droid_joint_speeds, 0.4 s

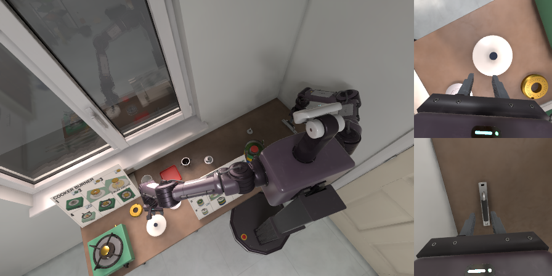R joints 78 49 -118 62 -52 9 98, 509 -426 874, 0 0 -100, -19 98 0, 35. L joints 65 82 -124 59 -47 16 56, 191 697 867, -23 7 -97, 33 94 -1, 42. Torso joints 880. Base. Camera -147 378 2118, 51 -9 -85, -31 -95 -8

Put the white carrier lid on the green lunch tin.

[0.00, 0.00, 0.00, -0.01, 0.00, 0.00, 0.00, 0.68, -0.50, -0.18, -0.05, -0.50, 0.44, 0.46, 0.08, 0.62, -0.001, 0.000, 0.000, 0.000]
